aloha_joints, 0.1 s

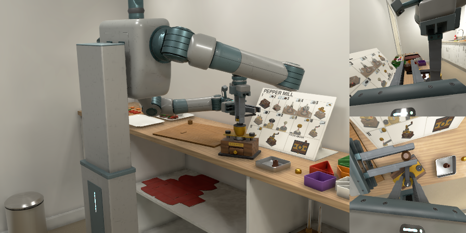R joints 69 32 -80 116 73 -96 103, 514 -117 167, 0 -1 -100, -38 -93 1, 33. L joints 35 16 -49 81 122 -49 96, 592 -143 203, -2 -100 0, -100 2 0, 22. Torso joints 879. Base. Camera -841 -1400 607, 59 78 -22, 79 -61 -3
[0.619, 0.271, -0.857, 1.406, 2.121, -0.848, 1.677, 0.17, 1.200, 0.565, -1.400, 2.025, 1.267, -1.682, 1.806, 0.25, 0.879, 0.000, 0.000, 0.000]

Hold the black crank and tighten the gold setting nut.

[0.618, 0.271, -0.856, 1.405, 2.122, -0.852, 1.673, 0.07, 1.171, 0.562, -1.359, 2.019, 1.260, -1.704, 2.095, 0.14, 0.879, 0.000, 0.000, 0.000]
